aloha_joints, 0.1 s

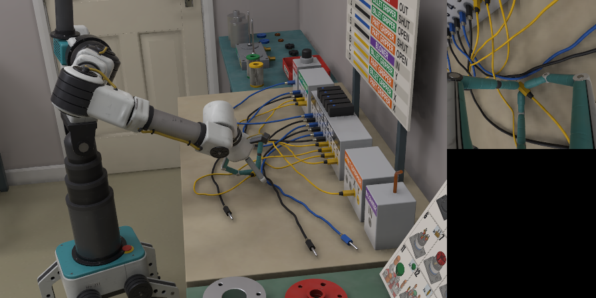R joints 65 116 -87 111 -53 36 -58, 413 -502 8, 49 27 -83, -72 -40 -56, 13, tips 0 -12 166, 12 6 166, -12 6 166. Torso joints 251. Base. Camera -253 -1905 877, 33 83 -45, 91 -40 -6
[1.139, 2.028, -1.522, 1.929, -0.924, 0.631, -1.013, 0.07, 0.000, -0.012, 0.166, 0.012, 0.006, 0.166, -0.012, 0.006, 0.166, 0.251, 0.000, 0.000, 0.000]

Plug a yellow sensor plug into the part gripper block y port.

[1.135, 2.041, -1.491, 1.933, -0.921, 0.658, -1.000, 0.00, 0.000, -0.005, 0.162, 0.000, 0.000, 0.160, -0.001, 0.001, 0.160, 0.251, 0.000, 0.000, 0.000]
